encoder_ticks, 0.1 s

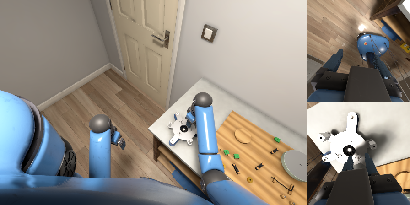R joints -19 16 93 0 -108 -36, 505 -69 92, 1 0 -100, 82 -58 1, 38. L joints 21 -23 137 0 -114 -21, 264 287 110, 0 0 -100, 0 -100 0, 94. Torso joints 783. Base. Camera 97 21 836, 53 17 -83, 31 -95 0
1830,2230,3104,2046,815,1644,38,2289,1784,3607,2047,753,1807,94,783,0,0,2048

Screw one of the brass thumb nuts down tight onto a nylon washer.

1879,2157,3204,2047,783,1510,38,2288,1784,3607,2047,753,1807,94,783,0,0,2048
